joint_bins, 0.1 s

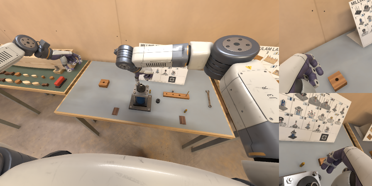R joints 97 0 -100 87 69 -104 128, 537 46 235, -1 0 -100, 73 -69 -1, 46, tips 15 16 125, 23 77 125, 6 76 125, -10 40 66, -22 39 60. L joints 83 77 -83 80 117 -56 -9, 570 454 257, -7 -39 -92, -99 17 0, 30, tips 16 -16 107, 16 -78 108, 6 -43 74, -10 -40 66, -22 -39 59. Torso joints 705. Camera 124 10 649, 61 8 -79, 13 -99 0

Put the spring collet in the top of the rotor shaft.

127 135 127 129 125 129 129 83 128 132 128 128 127 128 128 127 128 128 128 128 128 128 128 128 128 128 128 128 128 128 79 128 128 128 128 128 128 128 128 128 128 128 128 128 128 128 128
